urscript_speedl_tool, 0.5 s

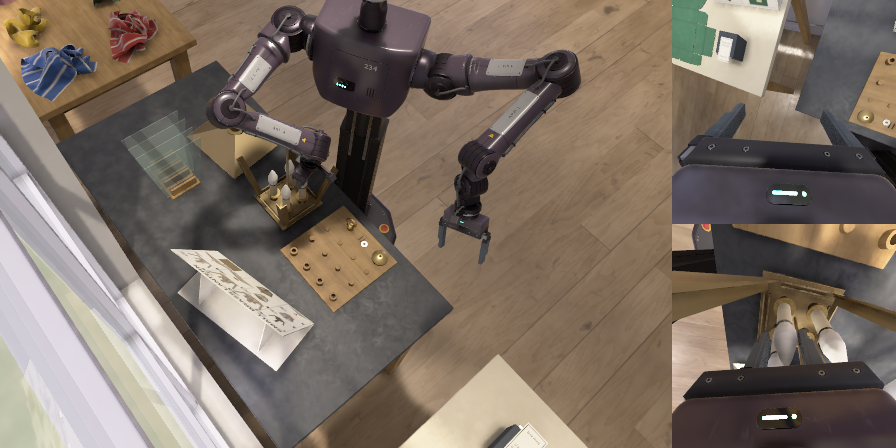R -8 1585 1024, -16 98 11, -54 0 -84, 40. L 430 1328 648, 7 88 -46, -76 35 55, 110. Base. Camera 1725, 6 88 48, 100 -7 0

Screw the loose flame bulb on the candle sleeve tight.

speedl(in_tool([0.000, 0.000, 0.000, -0.43, 0.00, -2.15]), a=5) # right
rq_move(162) # right
speedl(in_tool([0.000, 0.000, 0.001, 0.00, 0.00, 0.00]), a=5) # left
rq_move(0) # left
set_base([0.000, 0.000, 0.000])
